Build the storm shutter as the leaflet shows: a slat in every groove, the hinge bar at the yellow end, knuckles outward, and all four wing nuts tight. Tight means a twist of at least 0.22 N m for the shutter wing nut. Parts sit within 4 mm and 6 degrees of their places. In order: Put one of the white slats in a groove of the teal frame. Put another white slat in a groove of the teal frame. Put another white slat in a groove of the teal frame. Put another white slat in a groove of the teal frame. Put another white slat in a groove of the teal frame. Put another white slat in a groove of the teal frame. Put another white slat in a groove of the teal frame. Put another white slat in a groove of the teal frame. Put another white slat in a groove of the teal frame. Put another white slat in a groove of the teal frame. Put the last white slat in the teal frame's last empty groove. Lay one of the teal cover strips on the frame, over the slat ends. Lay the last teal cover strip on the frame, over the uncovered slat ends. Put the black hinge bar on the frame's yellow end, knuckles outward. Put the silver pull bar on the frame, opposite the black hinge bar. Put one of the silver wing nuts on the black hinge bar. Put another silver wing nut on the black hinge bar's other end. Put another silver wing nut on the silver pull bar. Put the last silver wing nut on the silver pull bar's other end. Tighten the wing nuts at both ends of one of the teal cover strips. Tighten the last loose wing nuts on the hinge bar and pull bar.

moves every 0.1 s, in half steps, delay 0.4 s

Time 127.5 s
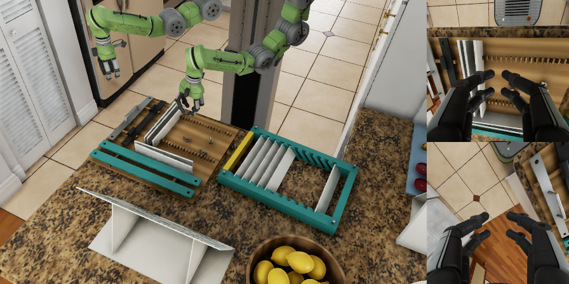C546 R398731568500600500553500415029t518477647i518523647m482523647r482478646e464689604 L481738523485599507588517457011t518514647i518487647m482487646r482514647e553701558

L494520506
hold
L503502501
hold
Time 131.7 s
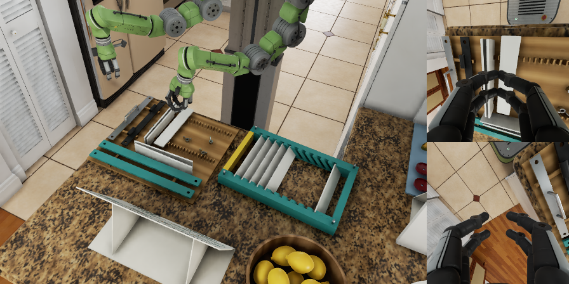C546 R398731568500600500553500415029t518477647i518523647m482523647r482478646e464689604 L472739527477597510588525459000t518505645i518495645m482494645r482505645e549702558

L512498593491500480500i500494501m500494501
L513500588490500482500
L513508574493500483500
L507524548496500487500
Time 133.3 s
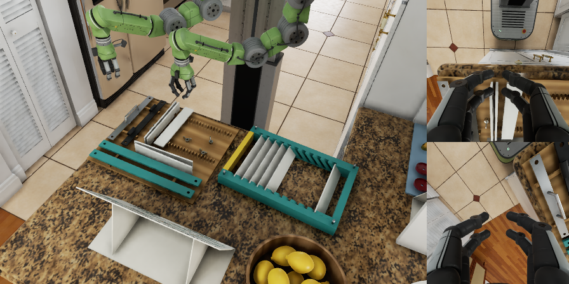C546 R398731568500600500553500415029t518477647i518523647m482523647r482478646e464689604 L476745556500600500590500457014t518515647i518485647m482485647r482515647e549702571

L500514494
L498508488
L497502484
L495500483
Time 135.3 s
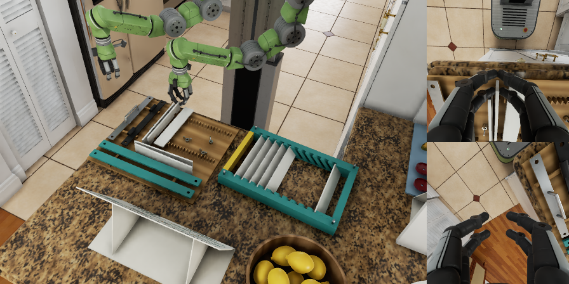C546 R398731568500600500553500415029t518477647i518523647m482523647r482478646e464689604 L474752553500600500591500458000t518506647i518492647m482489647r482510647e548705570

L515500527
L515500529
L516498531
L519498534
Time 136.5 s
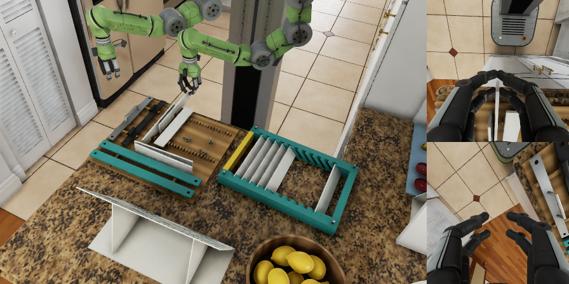C546 R398731568500600500553500415029t518477647i518523647m482523647r482478646e464689604 L483752571500600500591500457000t518504646i518493646m482491647r482509647e558708576

Lm500498500r500502500
hold
hold
hold
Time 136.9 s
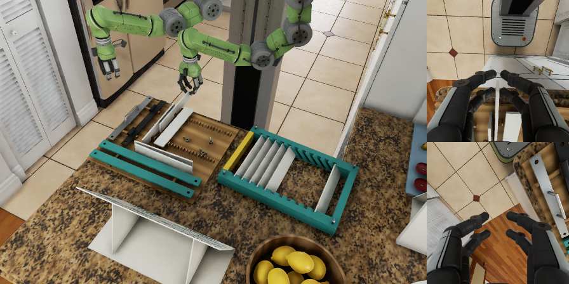C546 R398731568500600500553500415029t518477647i518523647m482523647r482478646e464689604 L483753572500600501591500457009t518513646i518488646m482487646r482513646e558708576

R493498513500504500500 L503488501
R482496529500508500500 L502476499
R466494544500514500500 L499468496
R453492557500518500500 L497466490
R443492564501520502500e460498513 L490476474
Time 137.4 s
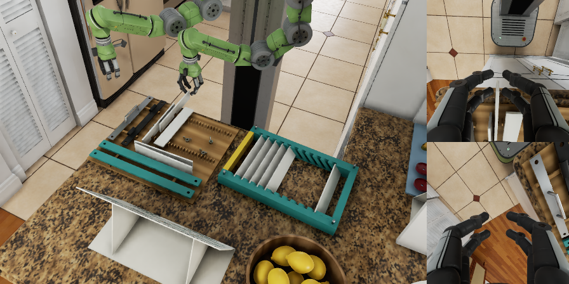C546 R398731568500600500553500415029t518477647i518523647m482523647r482478646e464689604 L483752571500600501591500458014t518515647i518485646m482485646r482515646e558708576

R440496569501522502500e458502513 L483490459e477486488
R450496560501518502500 L479498448e476486484
R461494548501514502500 L478500444e475486481
R477496534501510502500 L480500450
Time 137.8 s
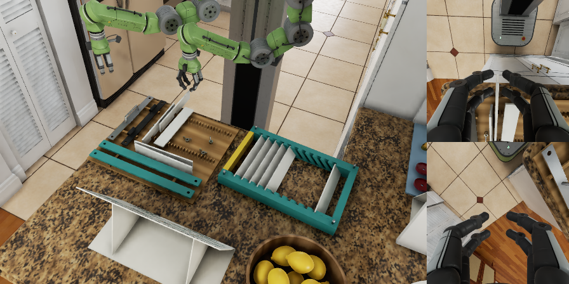C546 R389730578500600500543500410029t518477647i518523647m482523647r482478646e459688606 L482746570500600501590500457014t518515647i518485646m482485646r482515646e556705575

R488496523501508502500 L485498459
R497496511 L491498471
L495498483
L498498492
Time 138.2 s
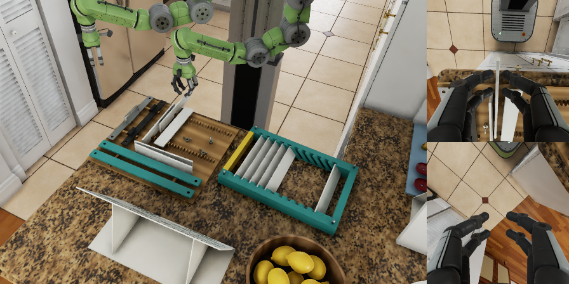C546 R378730590500600500532500405029t518477647i518523647m482523647r482478646e451687609 L477746558500600501590500457014t518515647i518485646m482485646r482515646e551702572

hold
hold
hold
hold
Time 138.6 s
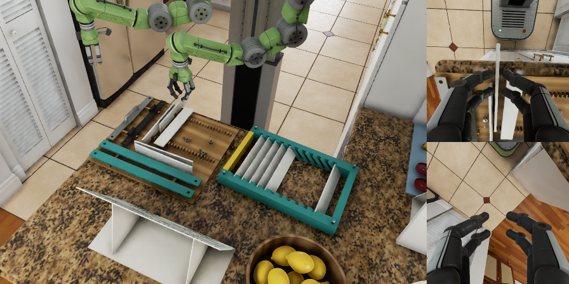C546 R377729592499600500529500404029t518477647i518523647m482523647r482478646e450687610 L474746553500600501591500457014t518515647i518485646m482485646r482515646e548701569

hold
hold
R504498501
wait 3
L500508500
L500518500498502501500
L500522500
L500522500
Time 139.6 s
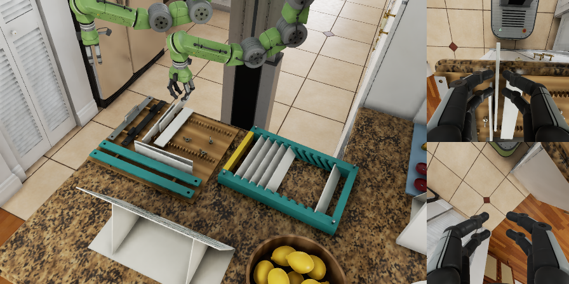C546 R377729592499600500529501404029t518477647i518523647m482523647r482478646e450687610 L474746553500600501591500457014t518515647i518485646m482485646r482515646e547701569

L500518500
L503514501
hold
hold
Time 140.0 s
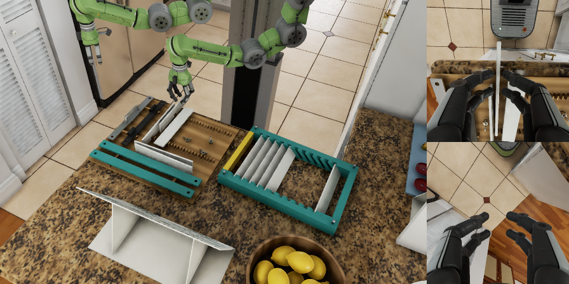C546 R377730592499600500529501404029t518477647i518523647m482523647r482478646e450687610 L474750552500600500590500457014t518515647i518485646m482485646r482515646e547703569

hold
Lt500495500i500504500m500504500r500496500
hold
Lt500495500i500505500m500505500r500495500
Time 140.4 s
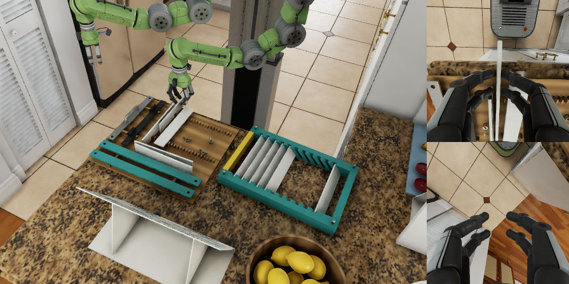C546 R377729592499600500529501404029t518477647i518523647m482523647r482478646e450687610 L473752552500600500590500457014t518515647i518485646m482485646r482515646e548704569

Lt500495500i500505500m500505500r500495500
Lt500499500i500505500m500505500r500495500
Lt500499499i500502499m500501499r500499499
Lt500493497i500509496m500508496r500492496
Lt500488494i500515492m500515492r500485492
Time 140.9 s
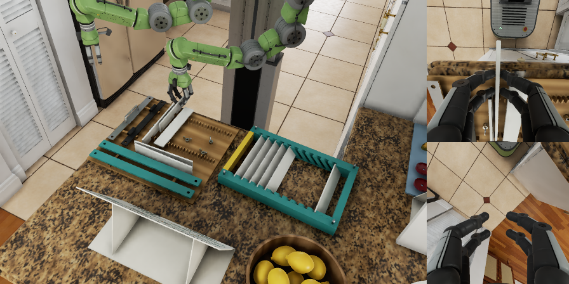C546 R377730592499600500529501404029t518477647i518523647m482523647r482478646e450687610 L473752552500600500590500457005t518510647i518489647m482489647r482510647e548704569

Lt500485493i500519490m500520490r500481490
Lm500519491
L503494501
L503484501
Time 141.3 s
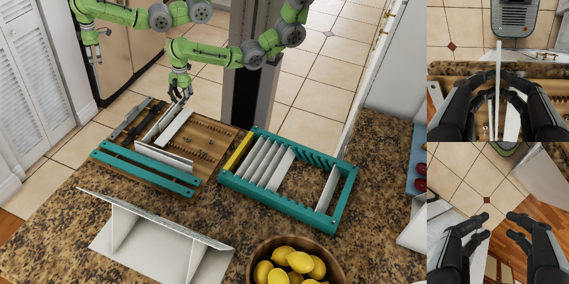C546 R377730592499600500529501404029t518477647i518523647m482523647r482478646e450687610 L473752552500600500590500457003t518509647i518490647m482490646r482509646e548704569

L503472503
L503462503
L503458503
L503456503
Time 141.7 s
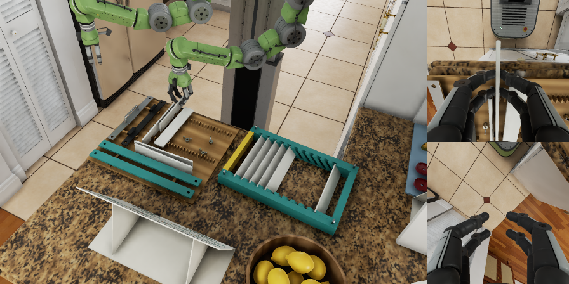C546 R377730592499600500529501404029t518477647i518523647m482523647r482478646e450687610 L473751552500600500590500457002t518508646i518491646m482491646r482509646e548704569

L501462502
L500472500
L502486499500500500500
L503492501
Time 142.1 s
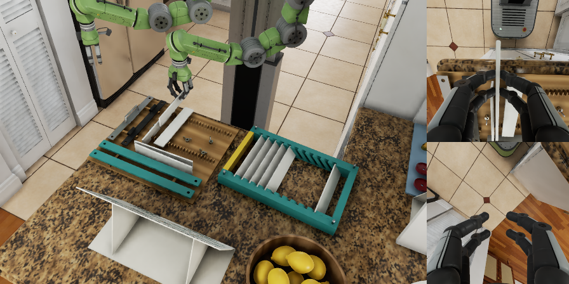C546 R377730592499600500529501404029t518477647i518523647m482523647r482478646e450687610 L474744553500600500590500457002t518508646i518491646m482491646r482509646e547701569

hold
hold
L504500501
L504492499
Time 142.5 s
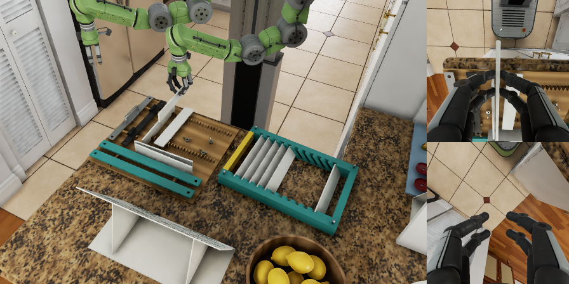C546 R377730592499600500529501404029t518477647i518523647m482523647r482478646e450687610 L473739553500600500590500457002t518508646i518491646m482491646r482509646e546698569

L505478496
L515474489
L529478480e520480496
L550486465e538482494
R504496501500500500500 L573494452e555486495
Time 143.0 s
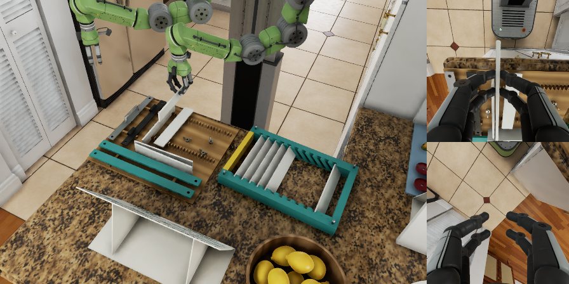C546 R377730592499600500529501404029t518477647i518523647m482523647r482478646e450687610 L473737552500600500590500457002t518508646i518491646m482491646r482509646e546697569

L588498441e564492497
L597498434e565496500
L602502432e562498504
L602506432499500496500
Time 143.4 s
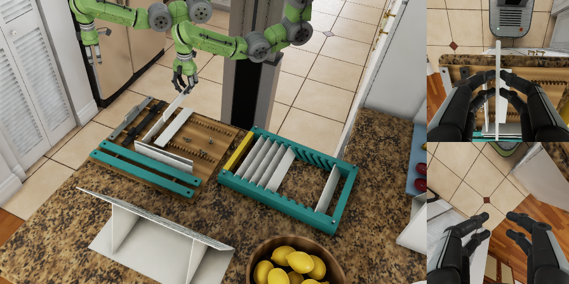C546 R377730592500600500529500404029t518477647i518523647m482523647r482478646e450687610 L481734547499600500590501457002t518508646i518491646m482491646r482509646e551694568

L602504430496500493500
L603500428493500490500
L602498426491502486500e524496503
L601498426490504482500e514498498
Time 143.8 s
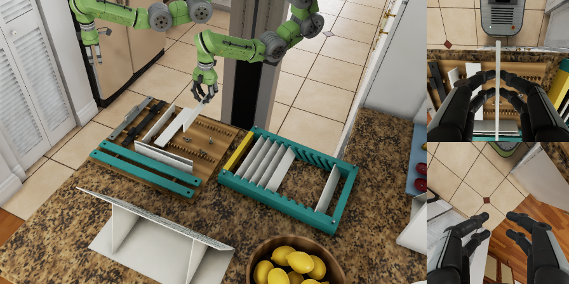C546 R377729592500600500529500404029t518477647i518523647m482523647r482478646e450687610 L504734530499600500590501457002t518508646i518491646m482491646r482509646e568693569

L599498427486504477500e509500495
L598496425483502474500
L597496428483502474500
L599494429483504474500e505508494
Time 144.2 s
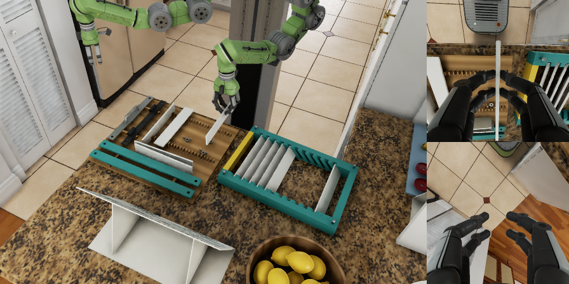C546 R377729592500600500529500404029t518477647i518523647m482523647r482478646e450687610 L523734517506600496589493456002t518508646i518491646m482491646r482509646e574692570

L600496431483504474500e505514494
L598498431481504474500
L597500430481504472500
L597500430481504474500
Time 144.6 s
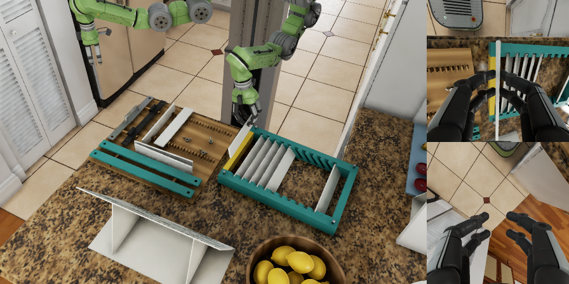C546 R377729592500600500529500404029t518477647i518523647m482523647r482478646e450687610 L544733500523596486586473456002t518508646i518491646m482491646r482509646e575692569

L597500430481504474500
L597500430481504474500
L590502438482504476500
L580502448485504480500
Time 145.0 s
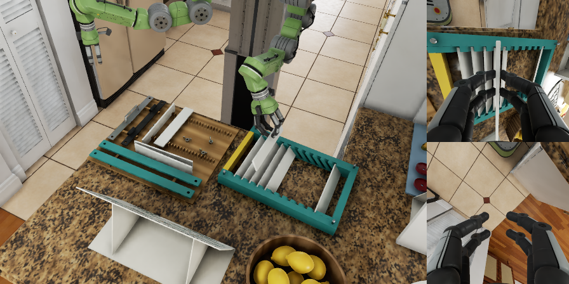C546 R377729592500600500529500404029t518477647i518523647m482523647r482478646e450687610 L565733485539588474577453457002t518508646i518491646m482491646r482509646e577695568

L566506458489504485500
L554516466490502488500
L538528475491502492500
L526536481494502495500
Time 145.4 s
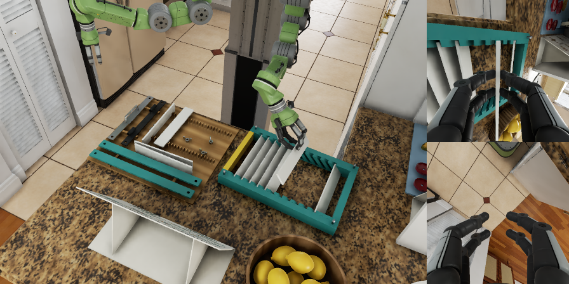C546 R377729592500600500529501404029t518477647i518523647m482523647r482478646e450687610 L585733471552577463567436462002t518508646i518491646m482491646r482509646e578700565

L517534486
L510528493
L506516498
L504506501i500519490m500517492r500482492
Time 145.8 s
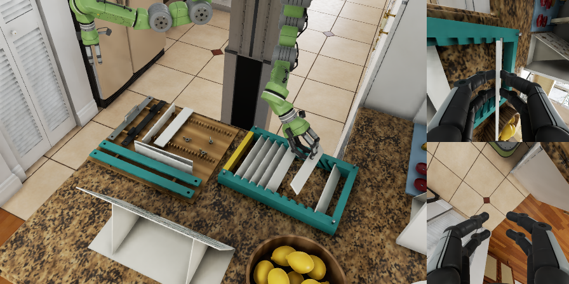C546 R377729592500600500529501404029t518477647i518523647m482523647r482478646e450687610 L596738464557571458561429464002t518508646i518491646m482491646r482509646e579703564

R503498501
hold
hold
L504504505
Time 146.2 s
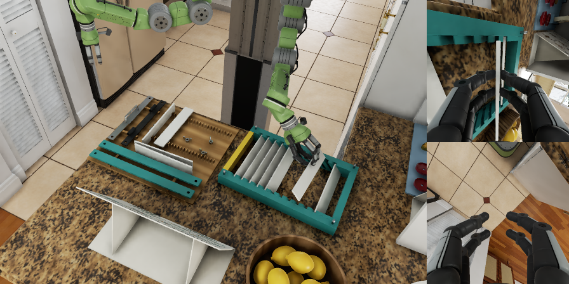C546 R377729592500600500529501404029t518477647i518523647m482523647r482478646e450687610 L597743462558570458561429465002t518508646i518491646m482491646r482509646e579705563

L504508507498498501500
L506508506
L507506502
L511508496
L515512493
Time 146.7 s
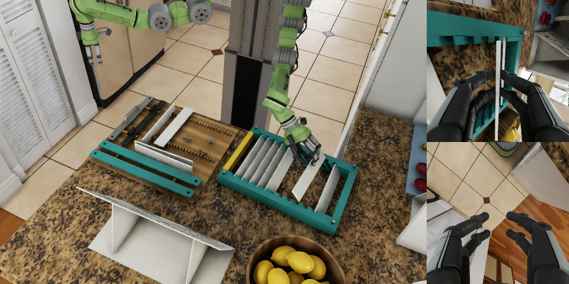C546 R377729592500600500529501404029t518477647i518523647m482523647r482478646e450687609 L597743462557570458561429465001t518508646i518491646m482491646r482508646e579706564

L518514497
L516512499
L513508500501498497500
L510508497505494496500
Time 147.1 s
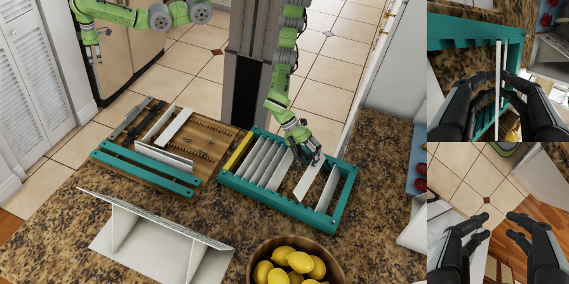C546 R377729592500600500529501404029t518477647i518523647m482523647r482478646e450687609 L599745462558570458561429466001t518508646i518491646m482491646r482508646e579707564

L512514492506494498500e497490476
L518522490506494498500
L522524489503496497500
L524526490502496499500
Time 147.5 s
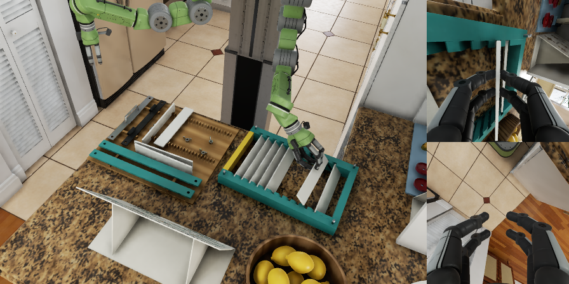C546 R377729592500600500529501404029t518477647i518523647m482523647r482478646e450687610 L602748462559570459561428466001t518508646i518491646m482491646r482509646e579707562

L520522491502498499500
L517514493t500489495i500514494m500513494r500487494
L510508497t500496498i500505498m500505498r500495498
Lt500501500i500499500m500499500r500501500
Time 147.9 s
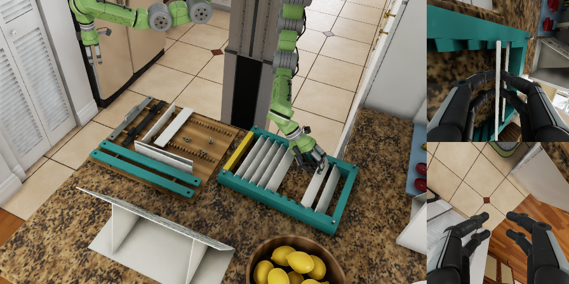C546 R377729592500600500529501404029t518477647i518523647m482523647r482478646e450687610 L605752459562570464561428465001t518508646i518491646m482491646r482508646e579706558

Lt500501500i500499500m500499500r500501500
Lt500502500i500499500m500499500r500502500
Lt500502500i500498500m500498500r500502500
hold
